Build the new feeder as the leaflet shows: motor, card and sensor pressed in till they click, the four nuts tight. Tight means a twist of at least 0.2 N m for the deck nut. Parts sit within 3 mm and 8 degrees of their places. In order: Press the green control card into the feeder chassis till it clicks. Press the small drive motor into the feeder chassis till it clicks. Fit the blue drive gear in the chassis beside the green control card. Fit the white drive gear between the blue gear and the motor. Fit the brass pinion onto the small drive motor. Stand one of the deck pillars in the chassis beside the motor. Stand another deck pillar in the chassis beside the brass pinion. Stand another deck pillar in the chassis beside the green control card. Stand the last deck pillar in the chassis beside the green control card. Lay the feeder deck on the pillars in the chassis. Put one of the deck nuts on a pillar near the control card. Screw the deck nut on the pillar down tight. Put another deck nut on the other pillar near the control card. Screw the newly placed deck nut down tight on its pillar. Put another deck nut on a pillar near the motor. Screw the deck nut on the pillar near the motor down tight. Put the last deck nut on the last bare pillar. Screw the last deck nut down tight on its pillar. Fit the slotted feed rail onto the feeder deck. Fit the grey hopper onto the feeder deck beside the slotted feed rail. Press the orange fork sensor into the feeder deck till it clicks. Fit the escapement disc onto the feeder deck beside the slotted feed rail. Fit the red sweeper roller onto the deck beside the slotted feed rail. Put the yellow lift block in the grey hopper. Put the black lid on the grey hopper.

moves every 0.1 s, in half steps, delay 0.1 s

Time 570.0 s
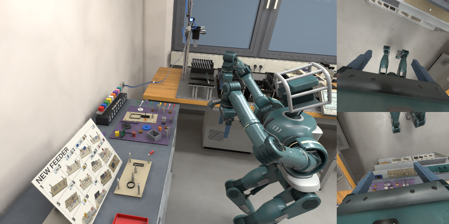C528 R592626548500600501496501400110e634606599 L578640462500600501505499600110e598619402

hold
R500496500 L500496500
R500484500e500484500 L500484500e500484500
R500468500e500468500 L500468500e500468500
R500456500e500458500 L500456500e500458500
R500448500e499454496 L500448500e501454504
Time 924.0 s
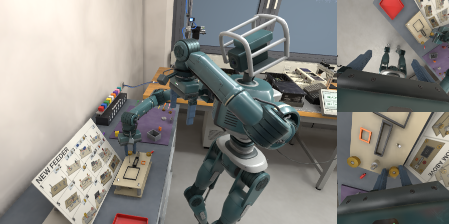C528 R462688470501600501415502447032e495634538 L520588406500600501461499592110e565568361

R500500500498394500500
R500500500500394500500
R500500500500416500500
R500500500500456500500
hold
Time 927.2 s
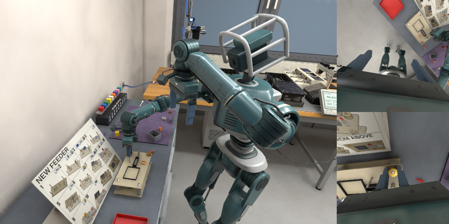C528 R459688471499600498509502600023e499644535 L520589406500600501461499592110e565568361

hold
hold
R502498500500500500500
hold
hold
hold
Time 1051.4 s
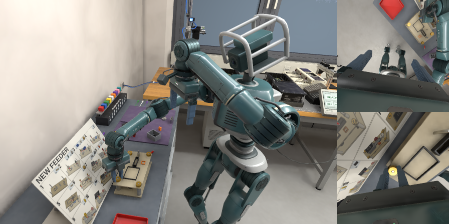C528 R453686426498600499576502565023e496626487 L520588406500600501461499592110e566568361

hold
hold
hold
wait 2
R500500500500508500500
R500500500500514500500
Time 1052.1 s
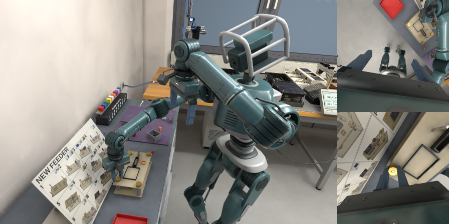C528 R453686426498600499579502561023e496626487 L520588406500600501461499592110e566568361

R500500500500516500500
R500500500498516500500
R500500500498516500500
R500500500500516500500
R500500500500516500500
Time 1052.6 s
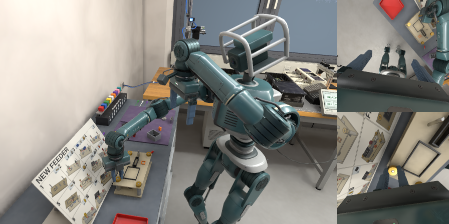C528 R453686426498600499586502551023e496627488 L520588406500600501461499592110e566568361

R500500500500516500500
hold
hold
hold
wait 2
R500500500500508500500
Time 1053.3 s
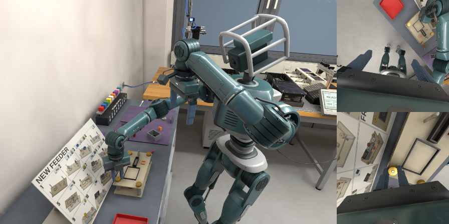C528 R453686426498600499590502544023e496627487 L520588406500600501461499592110e566568361

R500500500500514500500
R500500500500514500500
R500500498500514500500
R500500498500514500500
R500500500500514500500
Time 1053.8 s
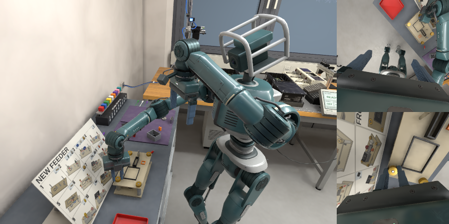C528 R453686426498600499594502535024e496627487 L520588406500600501461499592110e566568361

hold
hold
hold
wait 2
R500500498500502500514
R500500498500502500507
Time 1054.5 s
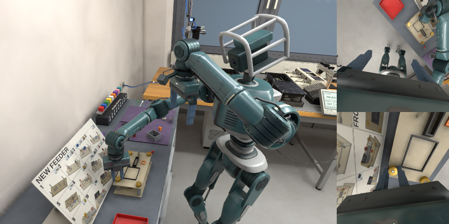C528 R453686426498600500595502531024e496627487 L520588406500600501461499592110e566568361

hold
R500500500
R500500500500476498500
R500500500500432500500
R500500500500402500500
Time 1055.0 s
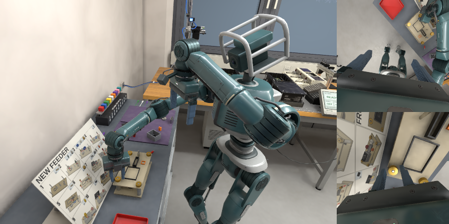C528 R453686426499600499591501542034e496626487 L520588406500600501461499592110e566568361

R498500502500394500500
R500500500500394500500
R500500500500392500500
R500500500500408500500
R498502502500436500500
